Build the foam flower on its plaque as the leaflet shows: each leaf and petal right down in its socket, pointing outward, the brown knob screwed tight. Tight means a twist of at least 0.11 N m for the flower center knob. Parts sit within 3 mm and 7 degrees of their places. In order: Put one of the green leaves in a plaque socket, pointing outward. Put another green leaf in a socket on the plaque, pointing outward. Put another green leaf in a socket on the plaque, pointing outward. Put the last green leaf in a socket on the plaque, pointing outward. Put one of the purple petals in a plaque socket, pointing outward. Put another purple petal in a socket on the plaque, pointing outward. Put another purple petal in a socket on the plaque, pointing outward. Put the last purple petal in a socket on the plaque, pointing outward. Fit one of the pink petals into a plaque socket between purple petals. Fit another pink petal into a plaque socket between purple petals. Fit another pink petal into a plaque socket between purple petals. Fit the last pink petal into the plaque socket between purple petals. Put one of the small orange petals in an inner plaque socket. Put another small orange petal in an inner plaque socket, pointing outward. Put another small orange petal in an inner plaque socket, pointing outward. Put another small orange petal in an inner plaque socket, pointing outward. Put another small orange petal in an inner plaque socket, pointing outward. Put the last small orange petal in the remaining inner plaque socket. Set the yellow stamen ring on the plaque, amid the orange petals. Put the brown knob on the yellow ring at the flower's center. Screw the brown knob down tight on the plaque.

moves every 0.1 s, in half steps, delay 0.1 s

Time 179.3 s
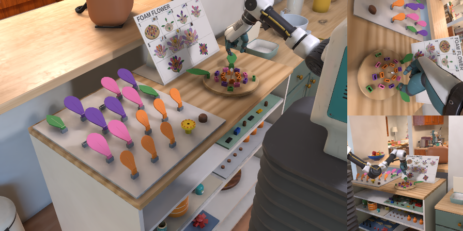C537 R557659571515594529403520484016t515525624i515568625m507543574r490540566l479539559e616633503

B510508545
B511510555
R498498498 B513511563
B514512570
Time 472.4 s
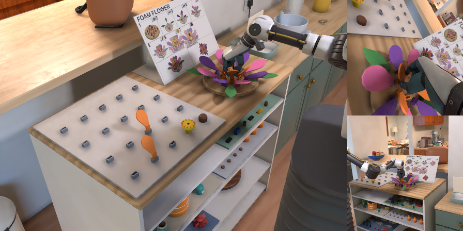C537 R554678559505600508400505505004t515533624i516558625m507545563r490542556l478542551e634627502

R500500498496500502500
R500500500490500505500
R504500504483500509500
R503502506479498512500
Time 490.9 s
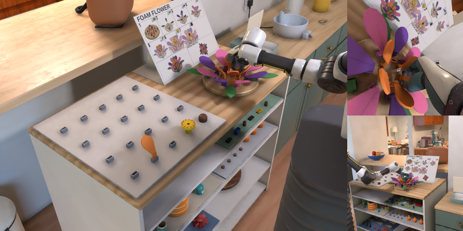C537 R564682575525595519447497585003t516535625i516560625m507545563r490543556l478542551e624641490

Rt500504499i501495499
Rt501498500i500501500
Rt501496500i500502499
Rt501494500i500503499
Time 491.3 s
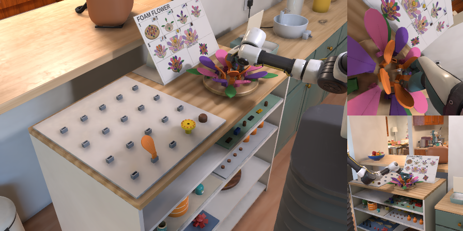C537 R563682574525595519447497585003t515536624i515563626m507545563r490543556l478542551e624641490

hold
Rt500493501
Rt500492501
R500496496t500491502i499503501
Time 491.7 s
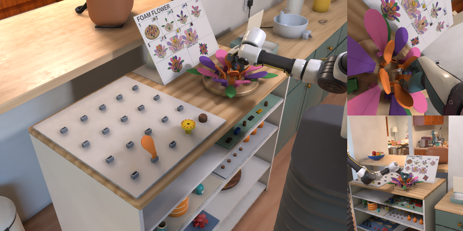C537 R563681574525595519447497585004t516536623i516564625m507545563r490543556l478542551e624641490

R499482494t500489502
R493464491t500483501i499507501m500500502r500499502l500499501
R487444487t500484500i500507500m500498504r500498503l500499504
R479432484500496500500t500488500i500502500m500499504r500499503l500499503
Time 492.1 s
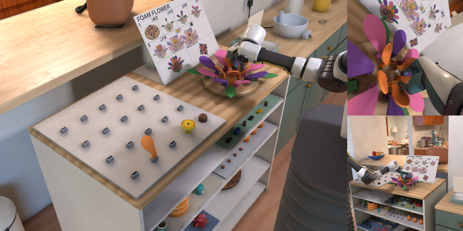C537 R562677573525595519447497585016t516526624i515569626m507545564r490542557l478541552e624640491

R470420475500488500500t500494500i500499500m500499507r500499506l501499505
R465416467500480498500t500504500m500500506r500499505l500500503
R461432457500468494500t499507500m500500506r500499505l500500503
R464456455499458492500i500499500m500500502r500500502l500500502
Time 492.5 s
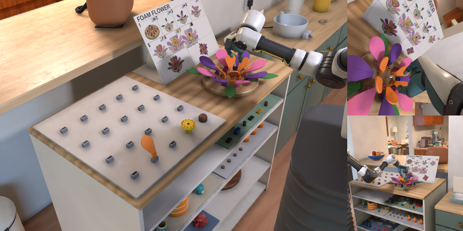C537 R557662568524595521439498579021t515520624i515569626m507543571r490541563l478540557e623638493

R467480457499456492500m499500502r500500502
R475492464500462494500t500502500
R478500470500470496500l501500501
R484500477500476496500
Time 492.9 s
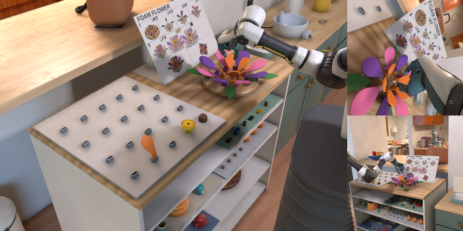C537 R551659561522594527421501561017t515525624i515569626m506543574r490540566l478540558e623638493

R489498485500486498500l501499501
hold
hold
hold
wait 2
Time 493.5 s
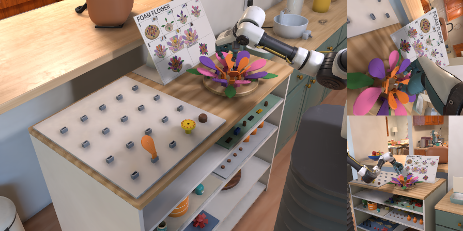C537 R548659559521593530415502552016t515525624i515569626m506543574r490540566l479539560e623639493

B499500502
B497499510
B495498522
B492497533
B488496544
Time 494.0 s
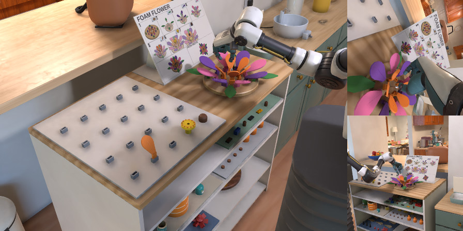C537 R544659557520593530413502549016t515525624i515569626m506543574r490540566l479539560e622639493

B486495553
B484494562
B482494568
R500498498 B481493574
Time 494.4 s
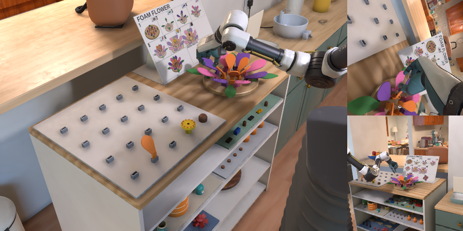C537 R526659545515593533407502535016t515525624i515569626m506543574r490540566l479539560e612639494

B480492578
B480492579
B479492580
B480492576
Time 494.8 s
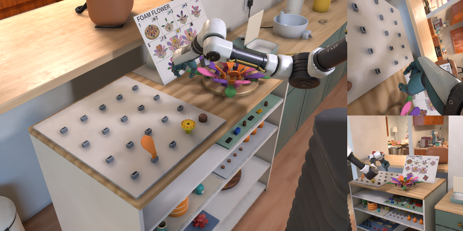C537 R503660523507593536401503513016t515525624i515569626m506543574r490540566l479539560e598639493

B481493573
B483494568
B484494562
B486495554
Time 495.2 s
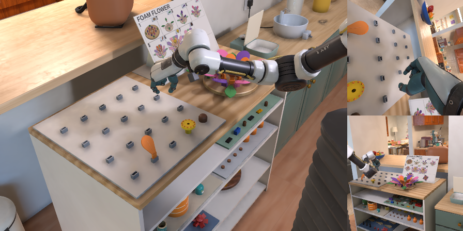C537 R488659501500593536400503494016t515525624i515569626m506543574r490540566l479539560e586639489

B488496545
B491497534
B494498523
B497499511
